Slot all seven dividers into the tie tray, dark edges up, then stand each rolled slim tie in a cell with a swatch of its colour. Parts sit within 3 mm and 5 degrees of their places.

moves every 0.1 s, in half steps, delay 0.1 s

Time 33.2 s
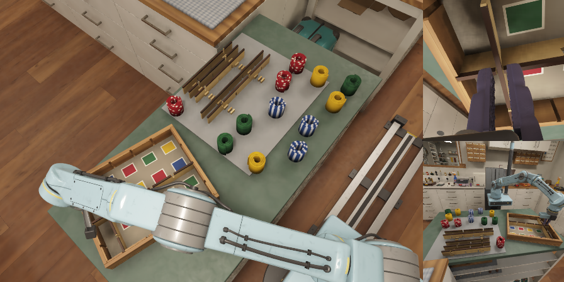C563 R406707304500600500584500554012e479631279

R500494500
hold
hold
B500499500
B500493500
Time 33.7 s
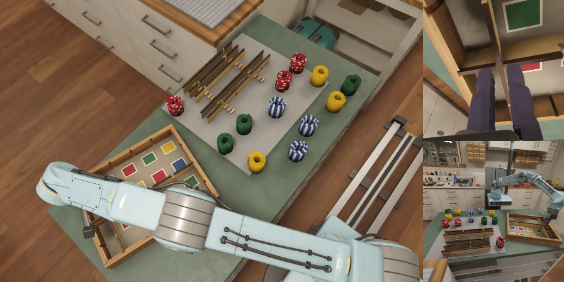C563 R406706304500600500584500554012e480631279

B500482500
B500469500
B500458500
B500448500
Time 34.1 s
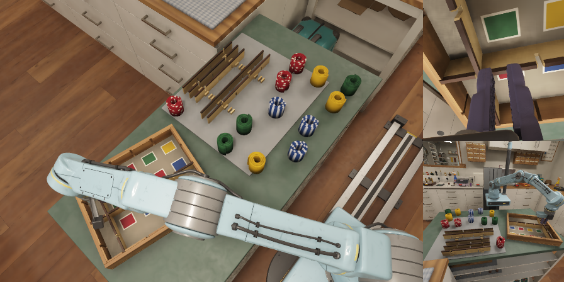C563 R414706313500600500584500554012e488631288

B500443500
B500441500
B500441500
B500445499
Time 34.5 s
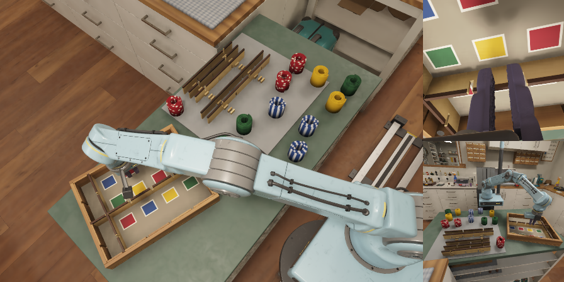C563 R431706333500600500584500554012e505631308

B500452499
B500461500
B500472500
B500485500
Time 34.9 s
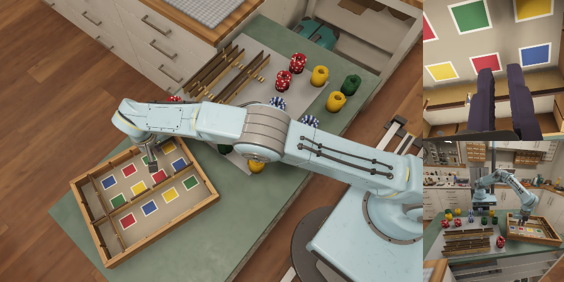C563 R443706347500600500584500554012e516631322

hold
hold
hold
hold
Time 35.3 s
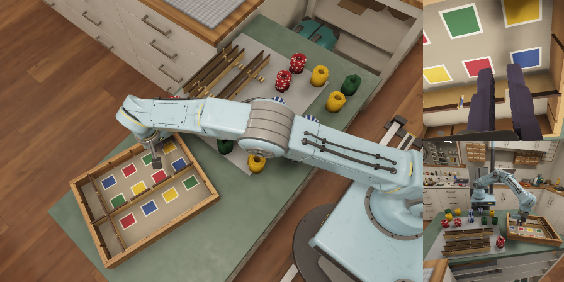C563 R443706347500600500584500554012e517631322

hold
hold
R506500513500506500500
R513500527500512500500
R520500542500518500500
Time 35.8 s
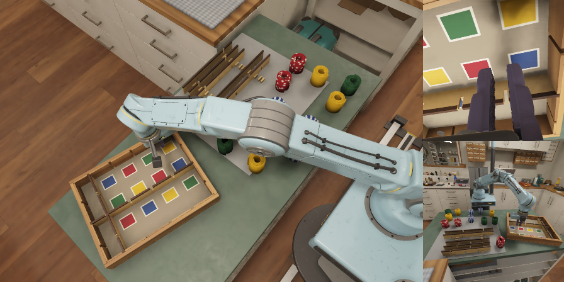C563 R444706350500600500587500550012e518630324

R527500553500524500500
R529498563500528500500
R531498570500530500500
R532498572500532500500
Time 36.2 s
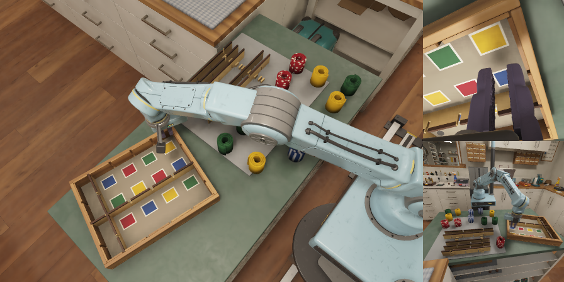C563 R451706364500600500595500531012e520628330

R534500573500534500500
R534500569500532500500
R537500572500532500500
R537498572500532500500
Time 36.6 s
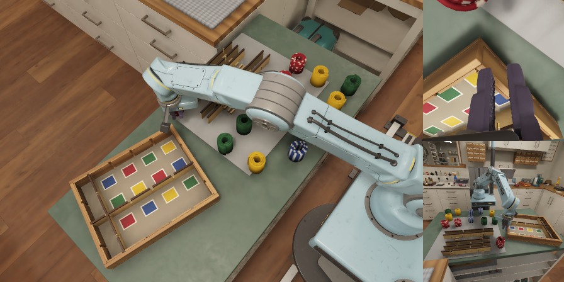C563 R459706380500600500600500507012e523627337

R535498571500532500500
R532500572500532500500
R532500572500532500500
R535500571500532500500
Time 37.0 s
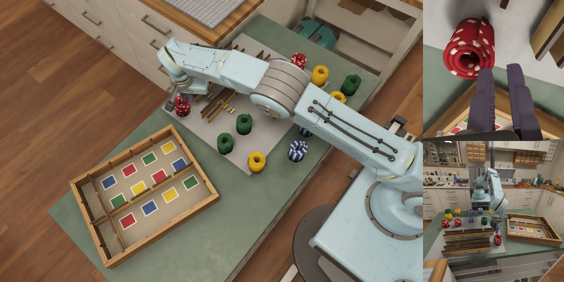C563 R466705396500600500598500482012e526629346

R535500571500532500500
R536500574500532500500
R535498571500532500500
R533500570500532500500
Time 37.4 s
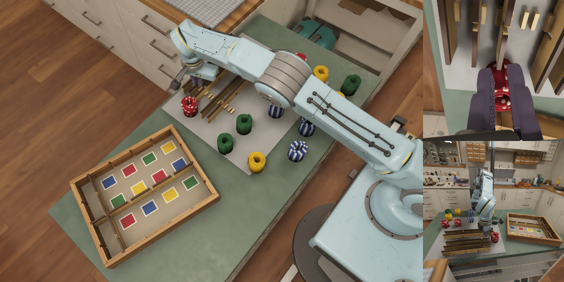C563 R474705411500600500591500458012e529634355

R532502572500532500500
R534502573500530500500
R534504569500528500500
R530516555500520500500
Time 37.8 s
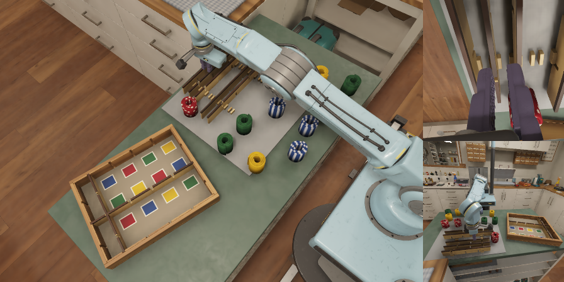C563 R481705427500600500579500438012e534643366

R527528540500510500500
R520528527
R514522520
R509514510
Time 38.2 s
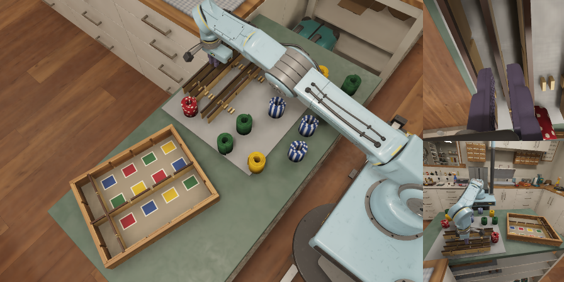C563 R486711434500600500576500435012e537650371

hold
hold
hold
hold
hold
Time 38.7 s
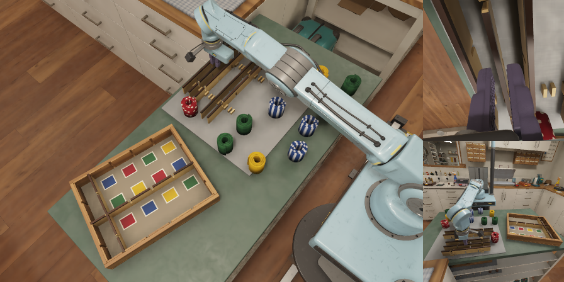C563 R486712434500600500576500435012e537650371

R498500499
hold
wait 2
R500508500
R501518498
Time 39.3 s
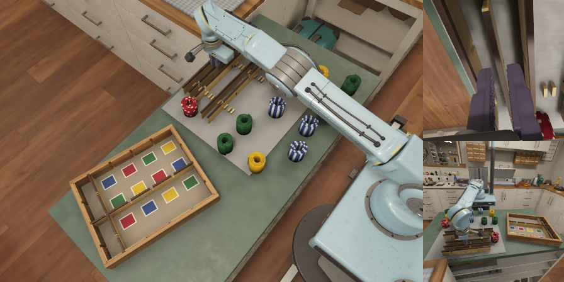C563 R486712434500600500576500435012e537650371

R501526498
R500528500
R500528500
R500522500
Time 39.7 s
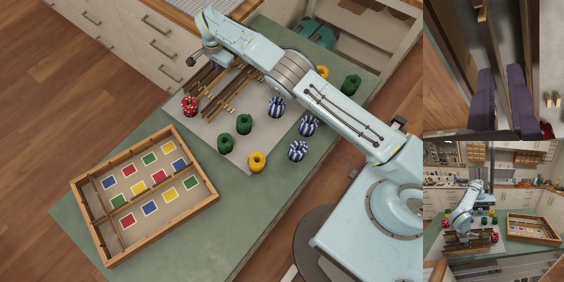C563 R486718434500600500576500435012e537653371

R501514498
R503510499
hold
R501502498
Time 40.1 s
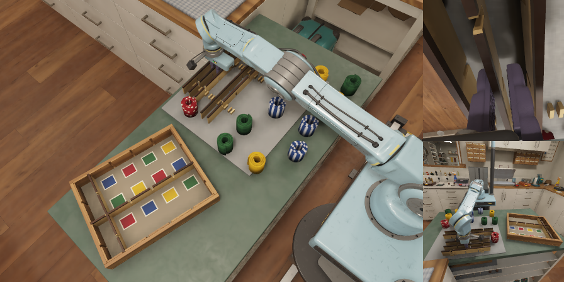C563 R487721433500600500576500435012e536653371

hold
R500500500500500500488
hold
hold
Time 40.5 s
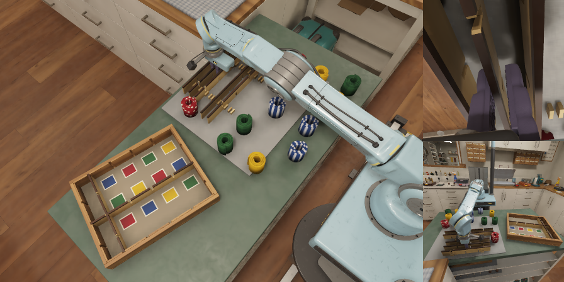C563 R487721433500600500576500435005e536653371

hold
hold
hold
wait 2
R500484500
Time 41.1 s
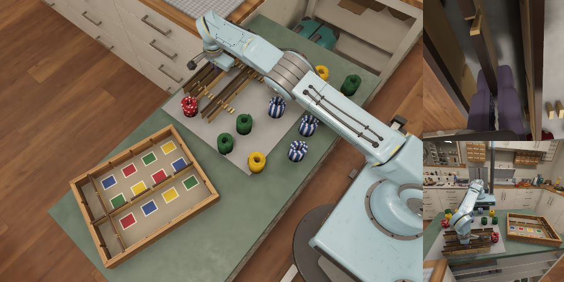C563 R487721433500600500576500435004e536653371

R500466500
R500444500
R499434497
R495428490500498500500
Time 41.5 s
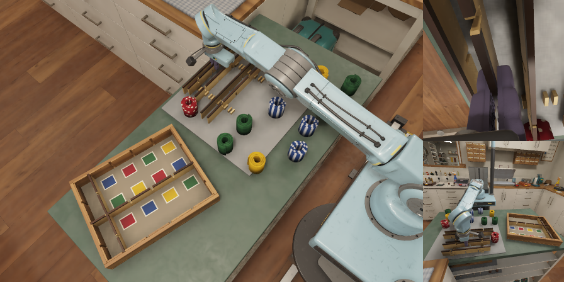C563 R487712433500600500576500435004e537647370

R490434477500492500500
R482454457500484500500
R473478436500478500500
R466492422501474498500
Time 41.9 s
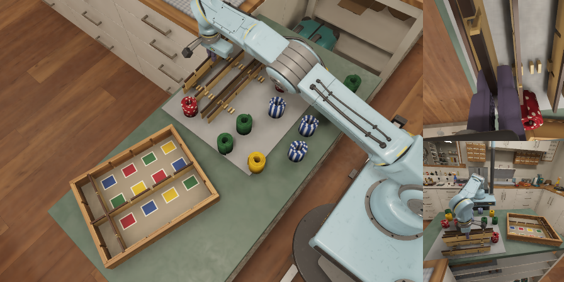C563 R484700426500600500581500442004e535635363

R465498418501472498500
R462498415500470500500
R461496412500470500500
R462500415500470500500
